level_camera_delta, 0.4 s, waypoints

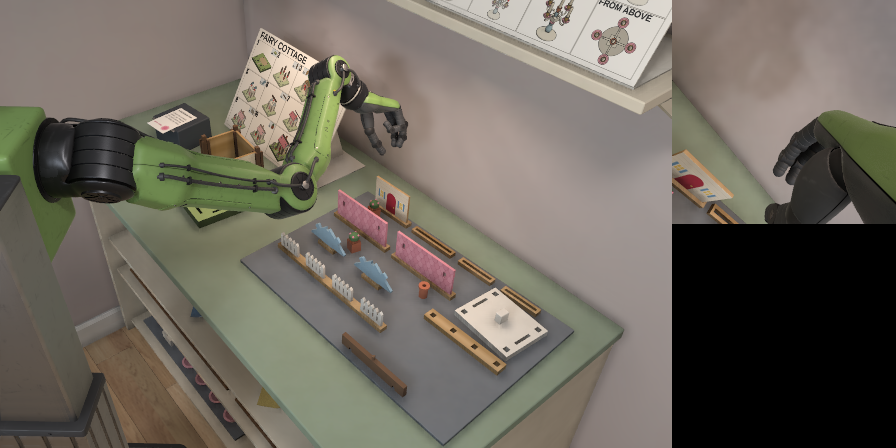R 124 805 1235, 31 90 -31, 77 -4 64, 28, tips 15 26 124, 24 68 125, 6 69 125, -10 40 66. Base. Camera 1859, 1 64 77, 100 -1 0

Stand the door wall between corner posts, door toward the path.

R526609524506500510501t500500500r500500500 B500500500
